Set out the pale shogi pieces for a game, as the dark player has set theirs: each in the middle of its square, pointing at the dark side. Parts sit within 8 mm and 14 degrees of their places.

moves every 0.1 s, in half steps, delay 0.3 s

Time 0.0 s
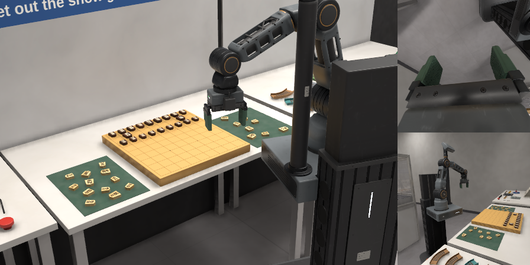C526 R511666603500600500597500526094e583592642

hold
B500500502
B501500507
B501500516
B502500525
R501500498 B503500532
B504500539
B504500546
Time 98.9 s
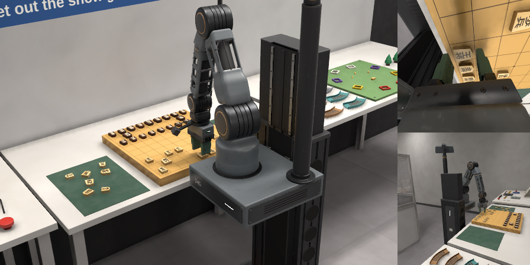C526 R490727682500600500439500580045e504599652

R384500466499462502500
R384500466499462502500
R382500464499462502500
R384500466499462502500
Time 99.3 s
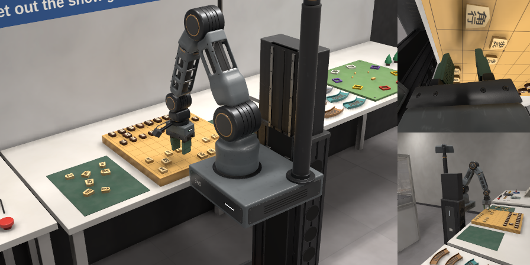C526 R467725675501600500421500562042e493600646

R382502464499462502500
R384502466499464502500
R384500466500462500500
R386500467500462500500
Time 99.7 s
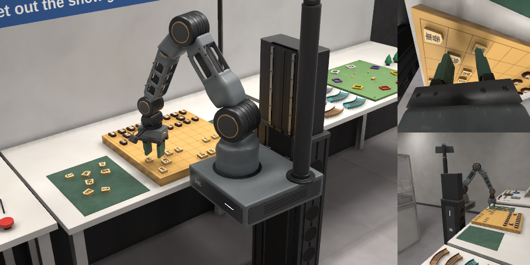C526 R446725669500600500409500541042e484603643

R384502466499462502500
R382504464499462502500
R386510467499462502500
R395526470499464502500
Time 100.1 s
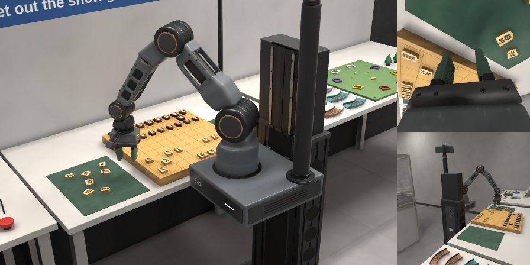C526 R419725661501600500401501512042e470612639

R412542474499464502500
R442548484499470502500
R469544492499476502500
R489530498
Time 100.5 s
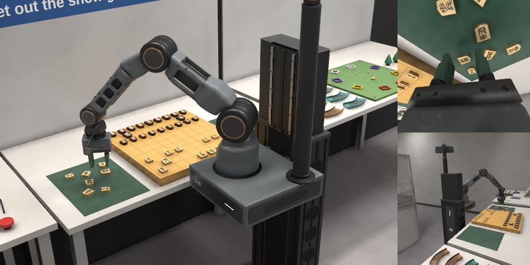C526 R399727655501600500401501488042e460621637

R497512501502496501500
hold
hold
hold
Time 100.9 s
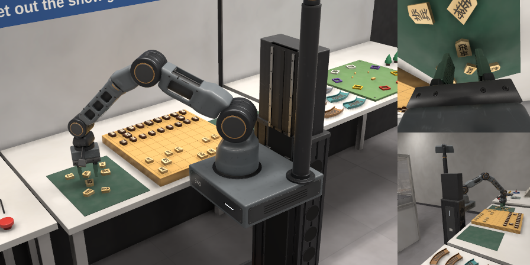C526 R391736652500600500404500471042e454631636

R500500500
R500508500
R499520502
R499528502
R499526502
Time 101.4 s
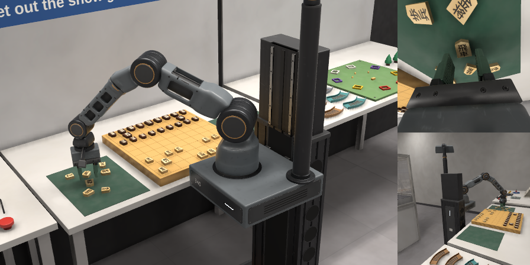C526 R391736652500600500404500471042e454631636

R500522500500498500481
R500512500
hold
hold
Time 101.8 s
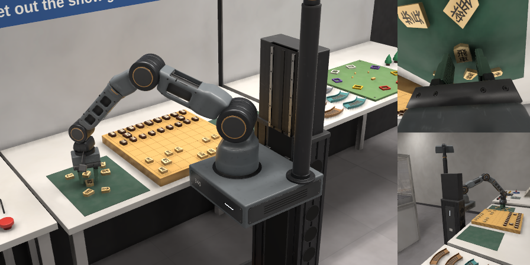C526 R391741652500600500404500471042e452634636

hold
hold
hold
hold
hold
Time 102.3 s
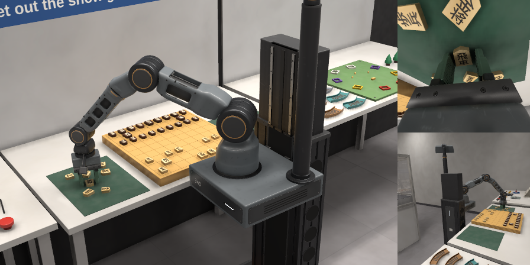C526 R391742652500600500404500471042e452635637

hold
R500476500
R502450501500504500500
R513432506500516500500
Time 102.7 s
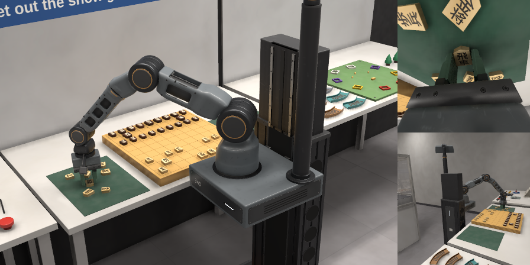C526 R391742652500600500404500471030e452635637

R530430512500532500500
R559442526498550499500
R587456542498562499500
R605476551500568500500
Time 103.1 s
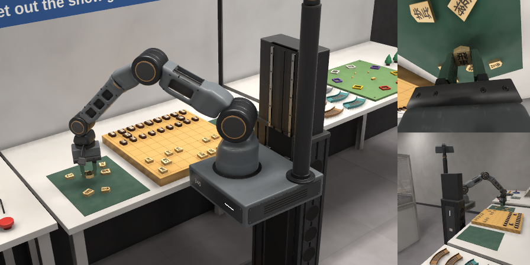C526 R392732653500600500402500478030e455629636

R611492553500570500500
R614502552501570498500
R614502552499570497500
R614500552500570500500
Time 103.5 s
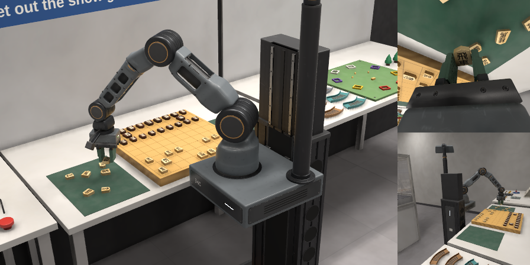C526 R413724663499600500404499529030e469613640

R613500554500570500500
R611500553501570498500
R613502554501572498500
R613502554501570498500
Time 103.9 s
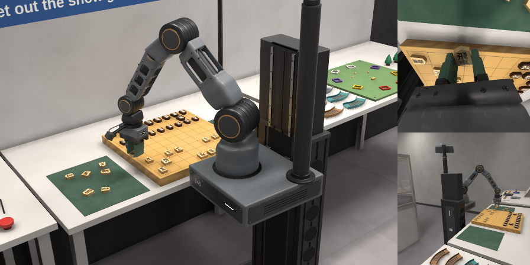C526 R434724673499600500426499567030e478608644

R613500554500570500500
R613500554500568500500
R613500554499570497500
R613502554499570497500
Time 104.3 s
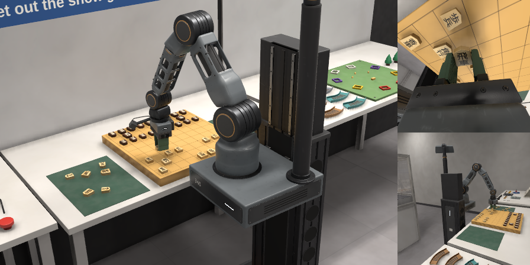C526 R457724684499600500468500595030e489603650

R613502554501570498500
R613500554501570498500
R610500554501570498500
R604504553501568498500
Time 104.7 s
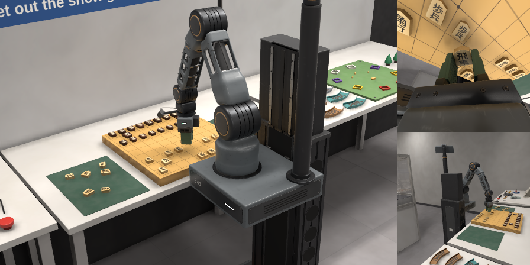C526 R484724696499600500524501597030e503602656

R596508547501566498500
R576514537501558498500
R552516526501544498500
R526512515500524500500
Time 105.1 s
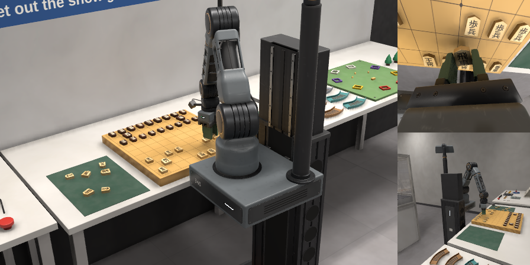C526 R503725705499600500563500578030e511602660

R510504507500508500500
hold
hold
R497514501
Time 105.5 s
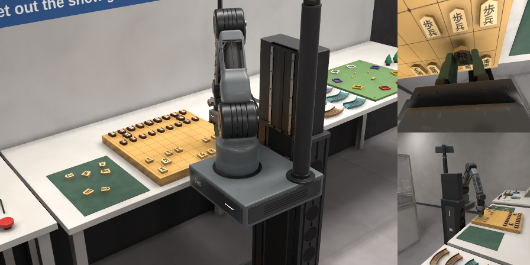C526 R513727710500600500581500558030e517605665

R499528502
R499530502500498500500
R499524502
R499516502
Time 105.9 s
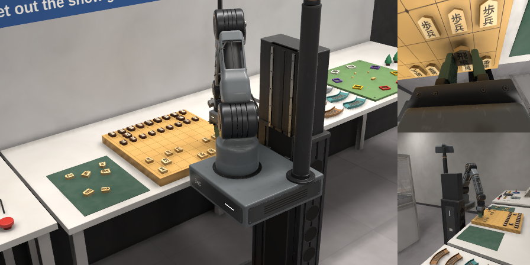C526 R512730710500600500581500559030e517606667

R500512500500500500510
hold
hold
hold
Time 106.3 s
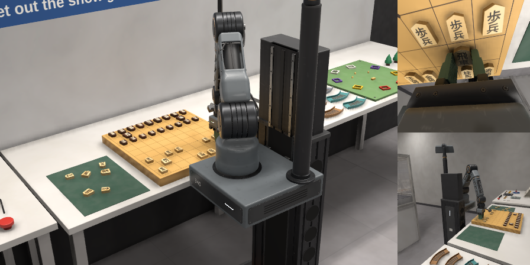C526 R512734710500600500581500559030e516609670

hold
hold
hold
hold
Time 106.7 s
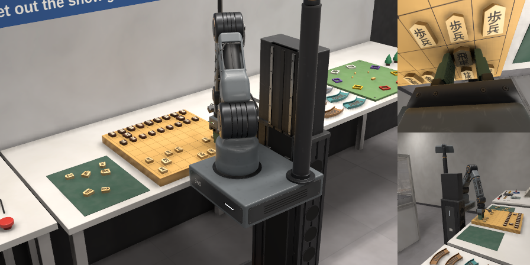C526 R512734710500600500581500559040e516609670

R500478500
R497458498500502500500
R473454490500506500500
R444468480500510500500
R412482470500514500500
R394490462500520500500
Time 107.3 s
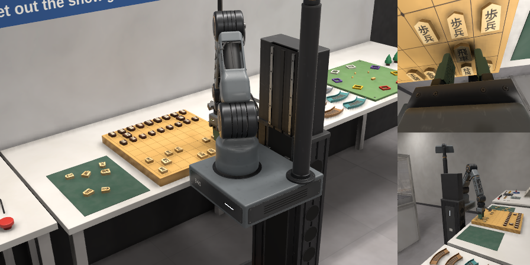C526 R512730710500600500581500559040e516606667

R386498459500522500500
R381500459500522500500
R381500459499522502500
R382500457499522502500
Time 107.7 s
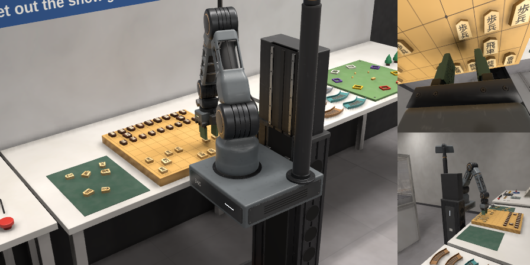C526 R493725703500600500588500548040e506603660

R382502457499522502500
R381502459499522502500
R381500459499524502500
R381500459499524502500
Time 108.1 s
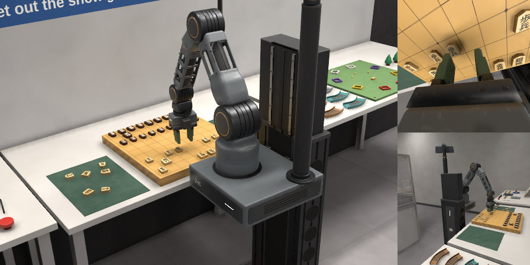C526 R469725695501600500594499534040e494604655

R383500460499522502500
R381500459499522502500
R381500459500522500500
R380500458500522500500
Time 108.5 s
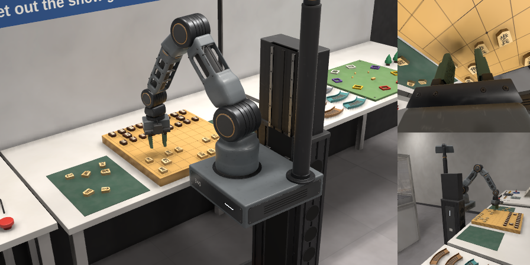C526 R447725687500600500598500520040e485607652

R381502459499522502500
R383502460501522503500
R383502460501522503500
R386508459500522500500
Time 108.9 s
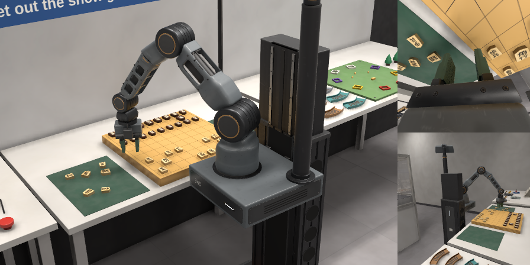C526 R423725679501600500600499504040e473613648

R394524462500522500500
R411542469499522502500
R439550480499518502500
R468546491499514502500
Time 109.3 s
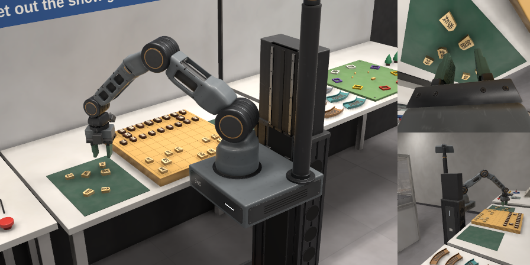C526 R396726669501600500599499486040e458628643

R488528497501508503500
hold
hold
hold
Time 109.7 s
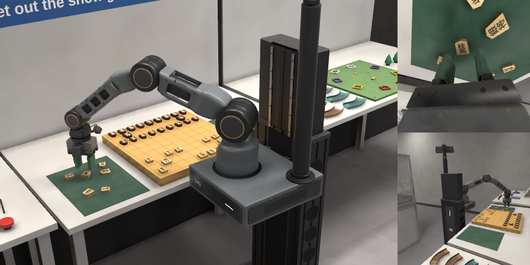C526 R385735665501600500597499474040e452638642

hold
R499514502
R499528502
R500532500
R500524500500502500480
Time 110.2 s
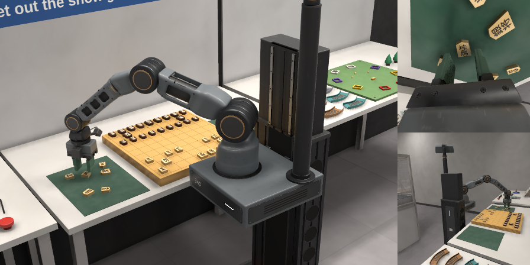C526 R385736665500600500596500474040e452639642

R500516500
R500510500
hold
hold
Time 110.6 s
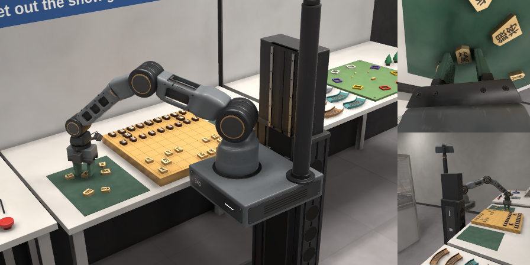C526 R385741665500600500596500473040e451642643

hold
hold
R500500500500500500504
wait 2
R500474500
R503448499500498500500
R513432499500492500500
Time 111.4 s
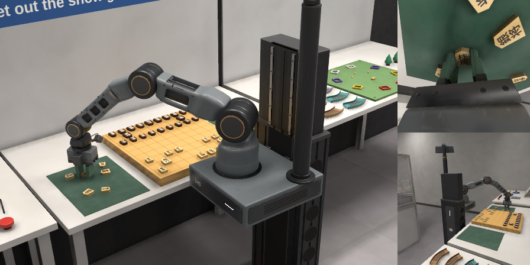C526 R385742665500600500596500473027e450643643

R532432499500484500500
R563442498501474498500
R596456495501468498500
R615476496498464499500
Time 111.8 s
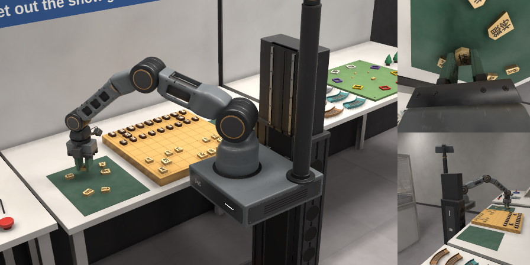C526 R386732665499600500597501477027e455633642

R624490497498464499500
R625500495499464497500
R623502494501464498500
R623502494501464498500
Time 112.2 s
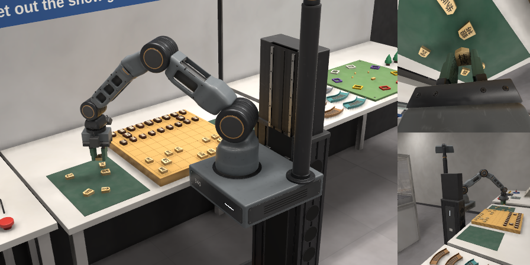C526 R406724664499600500600501500027e467615641

R623500494498464499500
R625502495498464499500
R625502495501464498500
R618504495501464498500
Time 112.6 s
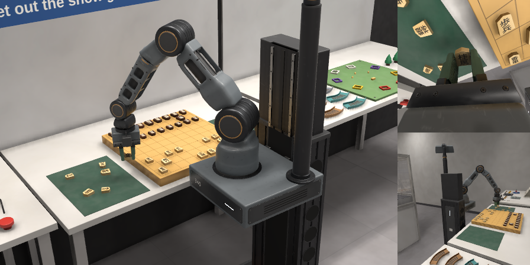C526 R428724663499600500598501522027e476607640

R603508495501464498500
R580514497498470499500
R554516497498478499500
R527512499501488498500
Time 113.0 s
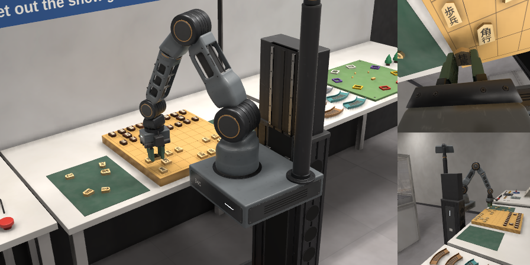C526 R454724662499600500588500547027e488600640

hold
hold
R500500500
R502502501
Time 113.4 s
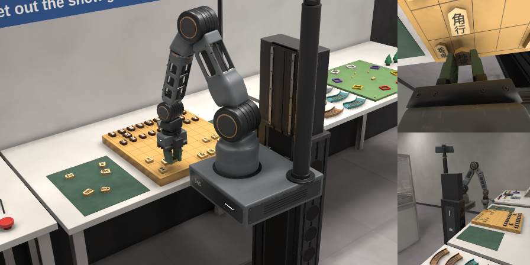C526 R466727661500600500579500561027e492599641

R502514501
R499526502
R499528502
R500524500
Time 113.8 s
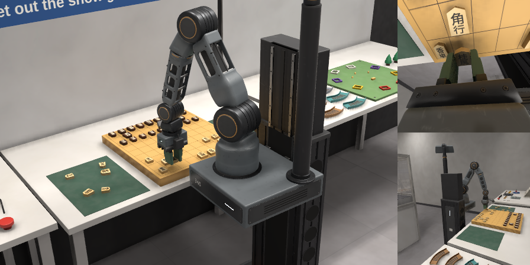C526 R466727661500600500579500561027e492599641

R500516500
R500510500500500500510
R500504500500500500509
R500502500
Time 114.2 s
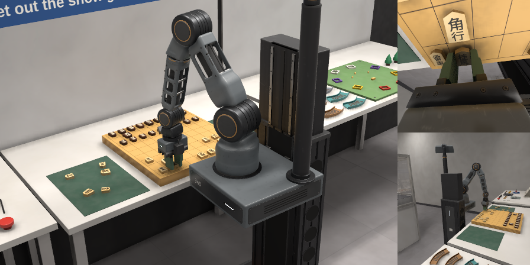C526 R466733662500600500579500561027e487602645

hold
hold
hold
hold
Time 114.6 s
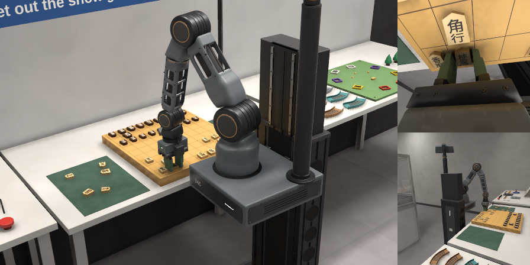C526 R467734662500600500579500561036e486603646

hold
R500478500
R496458500
R475456491500498500500
R449466479500494500509
R418480468500490500500
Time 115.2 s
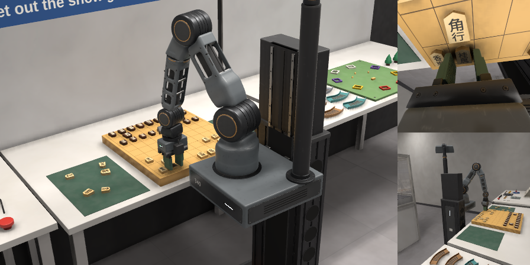C526 R466730662500600500579500561036e490600643

R401492462500490500500
R392498461498490499500
R390500460497488501500
R390500460499488502500
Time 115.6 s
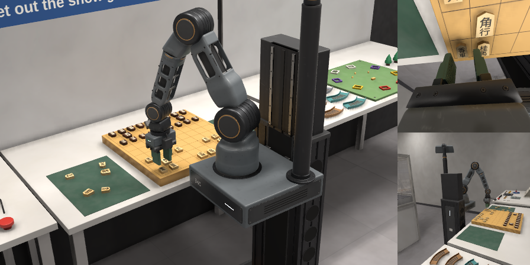C526 R454725657500600501576499565037e489599638

R388500459499488502500
R390500460500488500500
R388502459499488502500
R390506460499488502500
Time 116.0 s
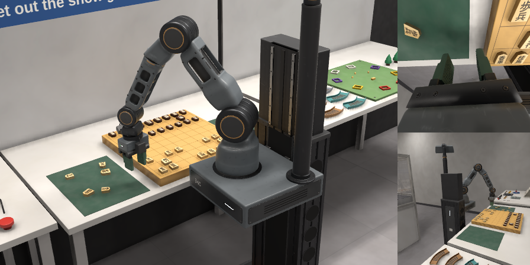C526 R431725649500600500571500571045e478604634

R392510461499488502500
R404524464500490500500
R420540470500490500500
R445548481499490502500
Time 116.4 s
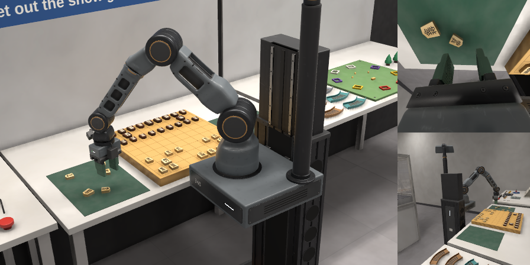C526 R405726639500600500564500577045e464615629

R472546492499492502500
R489528498
hold
hold
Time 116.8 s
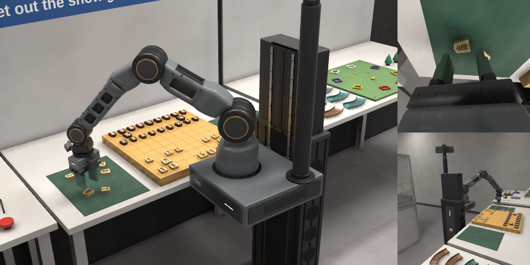C526 R393733634501600500559500581045e456624627

hold
hold
R500514500
R501528498500498500500
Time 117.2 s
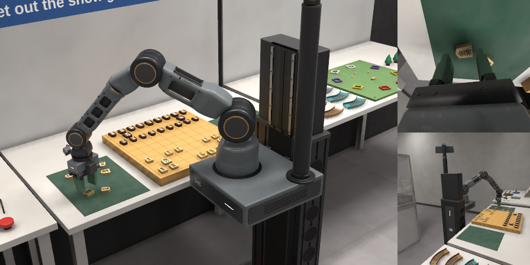C526 R393736634500600500558500582045e454627627

R501532498
R500524500500500500481
R502514501
R502508501
R500504500
